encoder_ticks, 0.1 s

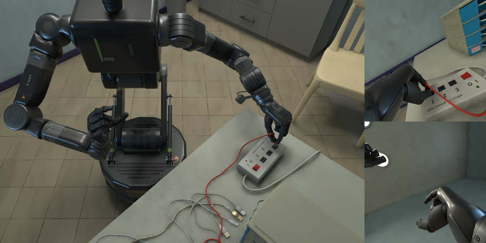R joints 57 24 -84 97 -125 -77 -152, 401 39 243, 1 80 59, 28 -57 77, 28, tips 15 17 125, 15 77 125, 6 44 74, -10 40 66, -22 39 59. L joints -24 45 45 129 25 -69 52, 373 554 71, 34 11 -93, -64 -70 -32, 0, tips 16 -37 124, 17 -54 126, 6 -45 63, -10 -43 56, -22 -42 50. Torso joints 180. Camera 942 224 826, -65 1 -76, 1 100 0
2695,2322,1091,3152,624,1167,316,28,15,17,125,15,77,125,6,44,74,-10,40,66,-22,39,59,1776,2558,2566,3512,2337,1266,2637,0,16,-37,124,17,-54,126,6,-45,63,-10,-43,56,-22,-42,50,180

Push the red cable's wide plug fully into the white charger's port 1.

2695,2322,1091,3152,624,1167,316,28,15,17,125,15,77,125,6,44,74,-10,41,65,-21,39,59,1774,2549,2560,3509,2329,1282,2634,0,19,-58,116,21,-33,116,6,-45,63,-10,-43,56,-21,-41,51,180
